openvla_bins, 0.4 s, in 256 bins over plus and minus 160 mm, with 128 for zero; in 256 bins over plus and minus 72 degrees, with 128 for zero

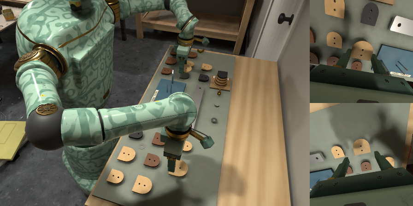R 62 164 701, 0 71 70, -31 67 -68, 76. L 130 -170 1058, 1 71 70, -31 67 -68, 59. Base. Camera 686, 0 -71 -70

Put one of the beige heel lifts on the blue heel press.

128 128 128 128 128 128 176 114 112 78 128 128 128 116 128 128 128
